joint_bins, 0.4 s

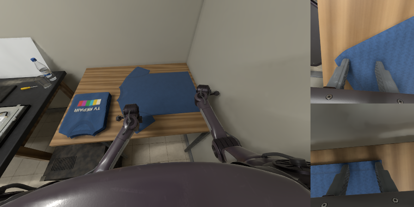R joints 22 17 -8 68 30 -88 62, 550 -417 17, 1 -34 -94, -100 0 -1, 44. L joints 4 4 -30 97 32 -100 89, 429 93 17, 0 0 -100, 100 0 0, 44. Torso joints 790. Base. Head -5 54. Camera 126 -7 692, 58 -5 -81, -9 -100 0

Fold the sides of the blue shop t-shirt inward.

128 128 128 127 128 128 128 101 127 127 129 125 128 131 127 103 128 128 128 128 128 128
